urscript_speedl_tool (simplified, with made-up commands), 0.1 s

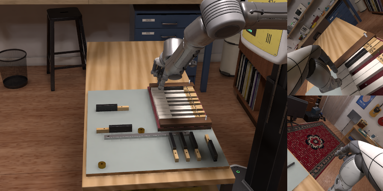R -98 307 1445, 0 100 0, -93 0 -37, 104, tips 9 -10 133, 25 112 135, 7 113 135, -11 113 131. L 89 723 1322, -19 98 2, 12 4 -99, 7, tips 16 -34 134, 17 -68 135, 7 -47 77, -11 -44 70. Camera 810, 2 51 86, 100 -3 0

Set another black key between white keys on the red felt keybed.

right: speedl(in_tool([-0.001, 0.000, 0.000, 0.00, 0.00, 0.00]), a=5)
right: rq_move(0)
right: set_thumb([0.000, 0.000, 0.000])
right: set_index([0.000, 0.000, 0.000])
right: set_middle([0.000, 0.000, 0.000])
right: set_ring([0.000, 0.000, 0.000])
left: speedl(in_tool([-0.237, 0.082, 0.044, 0.00, 0.00, 0.00]), a=5)
left: rq_move(237)
left: set_thumb([0.000, 0.000, 0.000])
left: set_index([0.000, 0.000, 0.000])
left: set_middle([0.000, 0.000, 0.000])
left: set_ring([0.000, 0.000, 0.000])
